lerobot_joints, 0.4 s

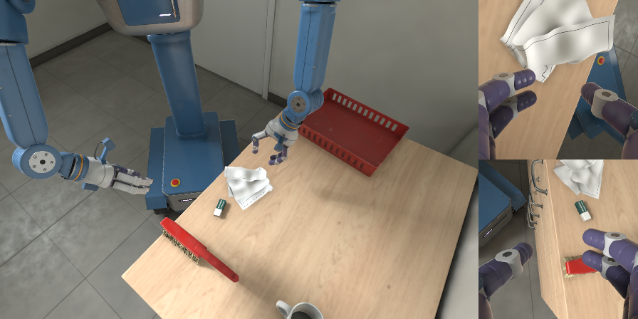R joints 111 -2 73 47 -61 -76, 571 -66 198, -20 63 -75, 74 60 30, 47, tips 0 -33 144, 12 31 145, -12 31 145. L joints 118 30 98 12 -29 27, 478 289 125, -5 -39 -92, -43 -82 37, 43, tips 0 31 145, 12 -30 146, -12 -29 146. Torso joints 689. Camera 997 153 799, -60 6 -80, 13 99 -2
{"right_j1.pos": 111.0, "right_j2.pos": -1.6, "right_j3.pos": 73.2, "right_j4.pos": 46.9, "right_j5.pos": -60.9, "right_j6.pos": -76.4, "right_grip.pos": 37, "right_thumb_x.pos": 0.0, "right_thumb_y.pos": -33.0, "right_thumb_z.pos": 144.3, "right_index_x.pos": 11.5, "right_index_y.pos": 31.2, "right_index_z.pos": 145.5, "right_middle_x.pos": -11.5, "right_middle_y.pos": 31.2, "right_middle_z.pos": 145.5, "left_j1.pos": 118.3, "left_j2.pos": 29.9, "left_j3.pos": 97.9, "left_j4.pos": 12.2, "left_j5.pos": -29.3, "left_j6.pos": 27.0, "left_grip.pos": 34, "left_thumb_x.pos": 0.0, "left_thumb_y.pos": 30.9, "left_thumb_z.pos": 145.1, "left_index_x.pos": 11.5, "left_index_y.pos": -29.7, "left_index_z.pos": 146.3, "left_middle_x.pos": -11.5, "left_middle_y.pos": -29.1, "left_middle_z.pos": 146.2, "t1.pos": 688.7}

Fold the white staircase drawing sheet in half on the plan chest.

{"right_j1.pos": 104.5, "right_j2.pos": -3.6, "right_j3.pos": 76.9, "right_j4.pos": 65.3, "right_j5.pos": -60.1, "right_j6.pos": -80.0, "right_grip.pos": 47, "right_thumb_x.pos": 0.0, "right_thumb_y.pos": -38.8, "right_thumb_z.pos": 145.1, "right_index_x.pos": 11.5, "right_index_y.pos": 37.9, "right_index_z.pos": 146.2, "right_middle_x.pos": -11.5, "right_middle_y.pos": 37.9, "right_middle_z.pos": 146.2, "left_j1.pos": 118.1, "left_j2.pos": 32.4, "left_j3.pos": 98.5, "left_j4.pos": 10.3, "left_j5.pos": -29.2, "left_j6.pos": 9.0, "left_grip.pos": 34, "left_thumb_x.pos": 0.0, "left_thumb_y.pos": 31.2, "left_thumb_z.pos": 145.1, "left_index_x.pos": 11.5, "left_index_y.pos": -30.1, "left_index_z.pos": 146.3, "left_middle_x.pos": -11.5, "left_middle_y.pos": -29.4, "left_middle_z.pos": 146.2, "t1.pos": 688.6}
